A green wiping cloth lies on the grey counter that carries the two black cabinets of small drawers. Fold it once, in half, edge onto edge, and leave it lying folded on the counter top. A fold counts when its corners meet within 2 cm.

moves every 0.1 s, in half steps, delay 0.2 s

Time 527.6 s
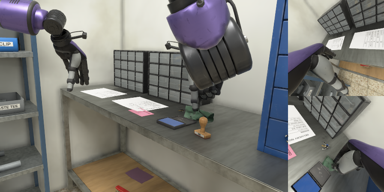C513 R563571498487597482557522579000t527572716i528597718m512579610r483575598l461574589e536507361 L414554542500600500488500401168t526519716i537318718m507317719r478316713l451319680e291456479

R498498502494500497500
R495496503486502496500
R497492508475502494500
R497490510469502494500
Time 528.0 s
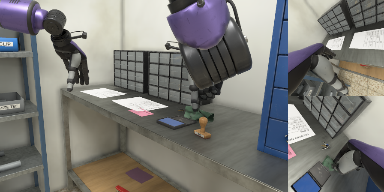C513 R563571498488597478558525578000t527572716i528597718m512579610r483575598l461574589e536507364 L414554542500600500488500401168t526519716i537318718m507317719r478316713l451319680e291456479

R498490512465502493500
R497490510465502493500
R497488510465500493500
R497490508467500493500
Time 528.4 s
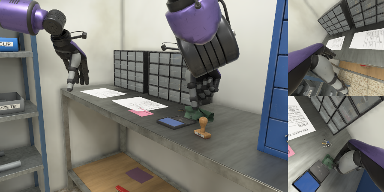C513 R562570498491590458561539570000t527572716i528597718m512579610r483575598l461574589e537503379 L414554542500600500488500401168t526519716i537318718m507317719r478316713l451319680e291456479

R497492508475500494500
R495494503483500494500
R498494500493500495500
hold
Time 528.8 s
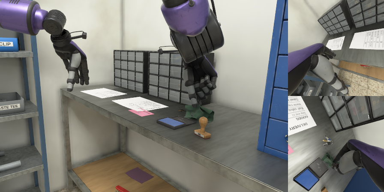C513 R562568499494577437563552557000t527572716i528597718m512579610r483575598l461574589e534495402 L414555542500600500488500401168t526519716i537318718m507317719r478316713l451319680e291456479

hold
hold
hold
hold
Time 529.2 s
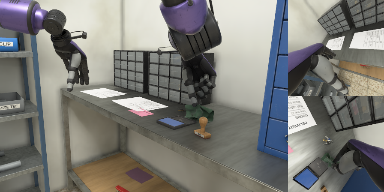C513 R562568499495577437564551557000t527572716i528597718m512579610r483575598l461574589e534495402 L414554542500600500488500401168t526519716i537318718m507317719r478316713l451319680e291456479

hold
hold
hold
hold
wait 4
